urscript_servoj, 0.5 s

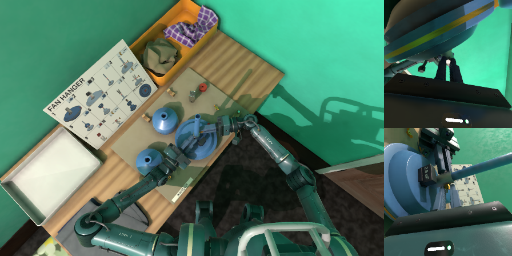R joints 60 -2 -61 50 -49 59 11, 502 202 116, -22 97 -11, 10 13 99, 12. L joints 51 83 -89 122 82 30 128, 455 237 117, 80 -59 1, 48 65 59, 10. Torso joints 295. Base. Camera 210 221 1059, 30 2 -95, 8 -100 0
servoj([1.0388, -0.0434, -1.0708, 0.8664, -0.8575, 1.0258, 0.2000]) # right
rq_move(228) # right
servoj([0.8870, 1.4542, -1.5472, 2.1364, 1.4388, 0.5268, 2.2261]) # left
rq_move(233) # left
set_torso([0.295])
set_base([0.000, 0.000, 0.0000])

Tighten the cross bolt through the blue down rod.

servoj([1.0386, -0.0430, -1.0710, 0.8663, -0.8579, 1.0279, 0.1997]) # right
rq_move(255) # right
servoj([0.8768, 1.4571, -1.5321, 2.1384, 1.4381, 0.5152, 1.9431]) # left
rq_move(255) # left
set_base([0.000, 0.000, 0.0003])
